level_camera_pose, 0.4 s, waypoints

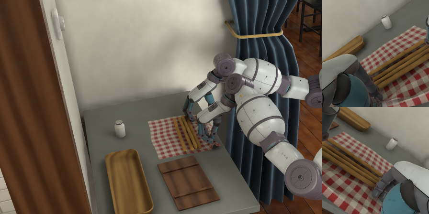R 83 1043 1611, -1 100 0, -98 -1 -19, 50, tips 22 22 153, 30 92 154, 6 94 154. L 107 1024 1421, 0 100 -1, 98 0 19, 0, tips 22 -49 154, 31 -64 155, 5 -58 153. Base. Camera 1912, -4 52 85, 100 9 0
R521761653499600500402499481050t500500500i500500500m500500500 L527756605500600499598500519000t500500500i500500500m500500500 B500500500

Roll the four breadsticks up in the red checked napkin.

R517762652500600500402500481053i500505501 Lt503468486i498524489m501508496
